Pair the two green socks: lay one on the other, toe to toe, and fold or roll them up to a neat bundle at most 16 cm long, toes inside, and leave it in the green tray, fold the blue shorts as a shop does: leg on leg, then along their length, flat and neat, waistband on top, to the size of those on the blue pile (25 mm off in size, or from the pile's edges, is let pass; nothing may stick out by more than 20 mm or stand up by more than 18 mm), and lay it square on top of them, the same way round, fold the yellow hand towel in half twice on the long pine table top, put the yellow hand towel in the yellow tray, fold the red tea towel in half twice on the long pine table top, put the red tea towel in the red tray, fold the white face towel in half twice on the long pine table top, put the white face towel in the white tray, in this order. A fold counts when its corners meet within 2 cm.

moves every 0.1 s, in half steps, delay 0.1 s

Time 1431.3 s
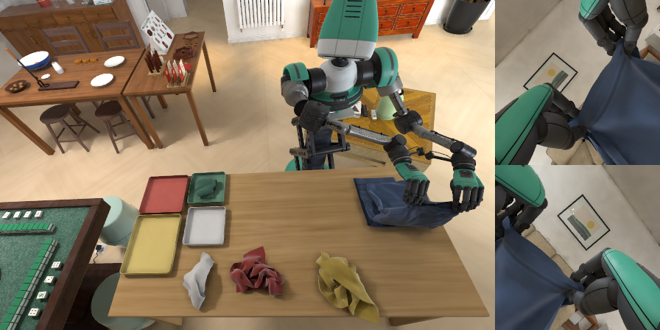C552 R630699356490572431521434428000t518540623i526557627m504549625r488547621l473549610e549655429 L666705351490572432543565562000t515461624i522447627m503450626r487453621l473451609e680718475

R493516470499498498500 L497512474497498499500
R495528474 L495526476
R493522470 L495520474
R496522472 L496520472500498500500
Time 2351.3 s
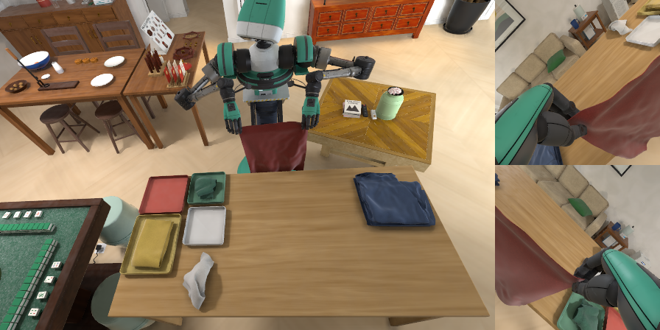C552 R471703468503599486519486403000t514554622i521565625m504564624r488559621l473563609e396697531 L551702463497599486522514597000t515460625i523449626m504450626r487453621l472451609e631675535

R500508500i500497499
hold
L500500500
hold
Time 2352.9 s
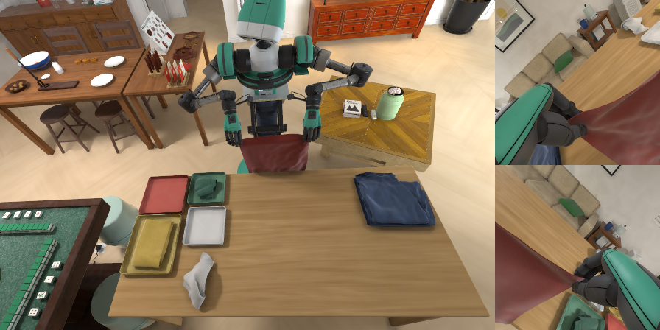C552 R471709451502598480513480403000t514554622i521565625m504564624r488559621l473563609e400701528 L551707447497598480516520597000t515460625i523449626m504450626r487453621l472451609e627680528

R499524441489502498500t502508497i499494499m500498500 L499520441488498502500
R500526442489500498500t502510496i499493498l500499500 L498524443488500502500
R501528444487500499500t502511495i499492497m500498499 L499528445488500502500
R499532445487500499500r500499500e510510498 L501530446486500503500
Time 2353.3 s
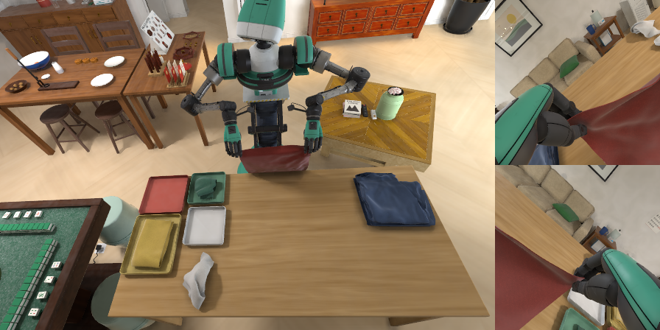C552 R471714438503596473512473405000t515554622i521565625m504563624r488559621l473563609e404704526 L550712434496596473515527595000t515460625i523449626m504450626r487453621l472451609e623683523

R499534445486500497500 L501532446486500503500
R499534445486500497500 L499534447485500501500
R499538447487500499500l500499500 L502536448485500501500
R499538447487500499500r500501500 L502536448486500503500
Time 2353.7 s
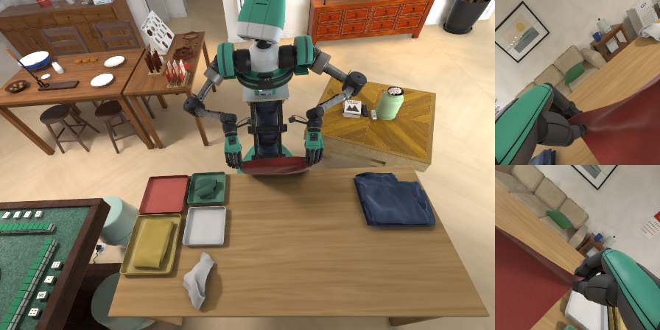C552 R470721426505593464512464407000t515555622i521565625m504562624r488559621l473563609e406707525 L550719422495593464514536592000t515460625i523449626m504450626r487453621l472451609e620688520

R501540446487500499500 L500536449488500502500
R499540447489500498500 L500536449488500502500
R498540449489500498500 L499536451488500502500
R498540449489500498500r500499500 L499536451490500502500e472518483
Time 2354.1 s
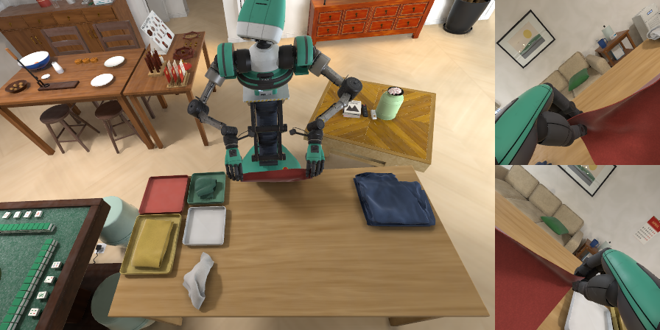C552 R470729414505590457512457411000t515555622i521565625m504562624r488559621l473562609e412711523 L550727411493590457514544589000t515460625i523449626m504450626r487453621l472451609e615693517

R500540449489500498500 L499538451490500502500e470518481
R501540451491500499500 L499540451490500502500
R500542453491500499500 L500544455492500501500
R500536460491500499500r500501500 L500536460492500501500
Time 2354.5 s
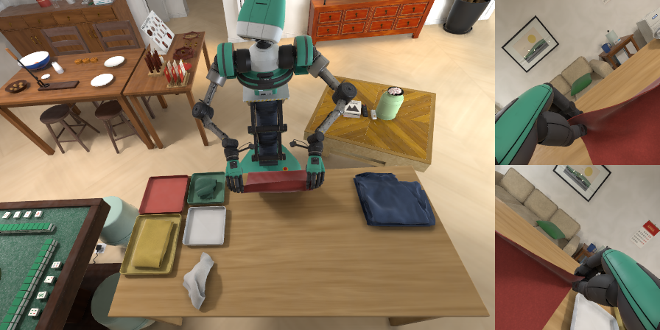C552 R470738403506587451511451414000t515555622i521565625m504562624r488559621l473562609e418714520 L550736400492587451514549586000t515460625i523449626m504450626r487453621l472451609e608698514

R501532468493502498500 L501530468494500500500
R500522478 L500520478
R500512487497500499500t502507497i500493499 L501512487496498501500
R498504494t501502499i500496499m500501500 L500504494
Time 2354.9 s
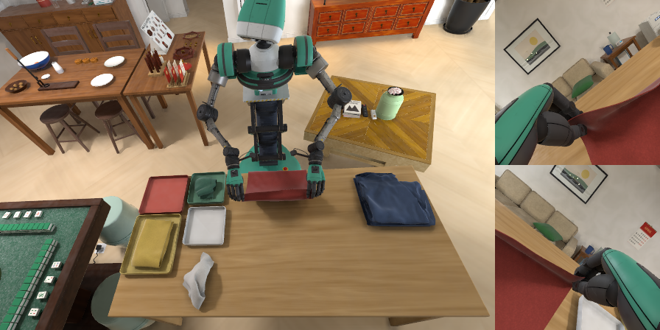C552 R470744397506585448510448416000t515555622i521565625m504562624r488560621l473562609e424715518 L550742394492585449514552584000t515460625i523449626m504450626r487453621l472451609e602701511

Rt501500500m500501501
hold
hold
hold
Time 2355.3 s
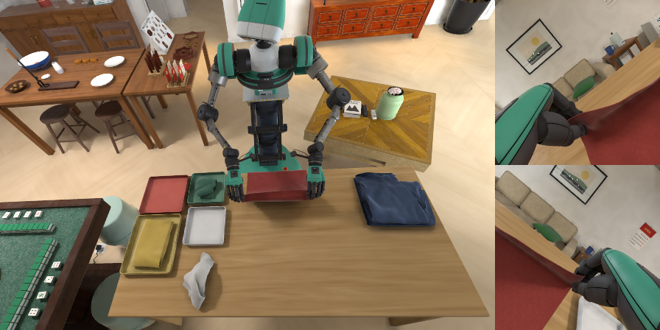C552 R470745396507585447511447416000t514554622i521565625m504564625r488560621l473562609e425715518 L550742393492585448513553584000t515460625i523449626m504450626r487453621l472451609e601702511

hold
hold
hold
hold
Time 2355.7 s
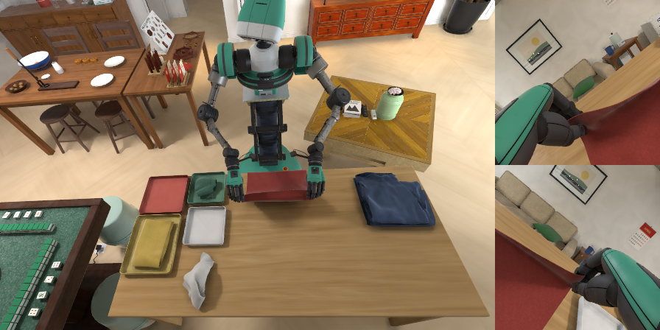C552 R470745396507585447511447416000t514554622i521564625m504564625r488560621l473562609e425715518 L550742393492585448513553584000t515460625i523449626m504450626r487453621l472451609e601703511

hold
hold
hold
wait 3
B504500500
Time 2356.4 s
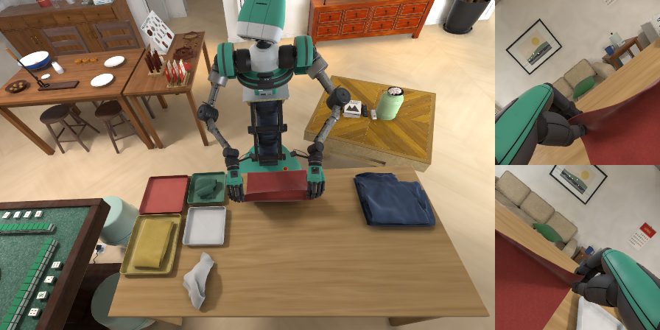C552 R470745396507585447511447416000t514554622i521564625m504564625r488560621l473562609e425716518 L550742393492585448513553584000t515460625i523449626m504450626r487453621l472451609e601703511

B511500500
B520500500
B526500500
B531500500
